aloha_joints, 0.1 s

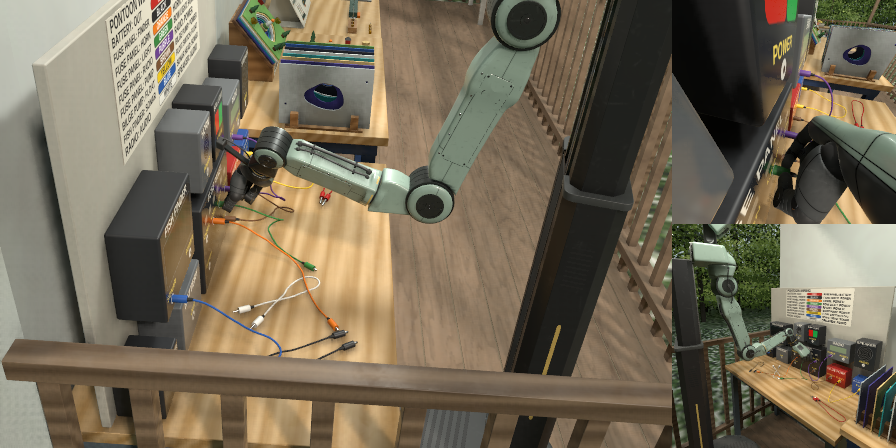R joints -10 11 98 -28 -84 98, 658 15 118, 43 24 -87, 18 -97 -18, 0, tips 20 43 128, 24 68 131, 8 54 75, -14 52 67. Torso joints 694. Base. Camera 80 1264 964, 20 -82 -54, -96 -28 6
[-0.173, 0.184, 1.714, -0.483, -1.466, 1.706, 0.00, 0.020, 0.043, 0.128, 0.024, 0.068, 0.131, 0.008, 0.054, 0.075, -0.014, 0.052, 0.067, 0.694, 0.000, 0.000, 0.000]

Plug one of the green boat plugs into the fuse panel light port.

[-0.176, 0.198, 1.695, -0.484, -1.459, 1.708, 0.00, 0.024, 0.061, 0.118, 0.029, 0.049, 0.119, 0.008, 0.054, 0.076, -0.014, 0.052, 0.067, 0.694, 0.000, 0.000, 0.000]
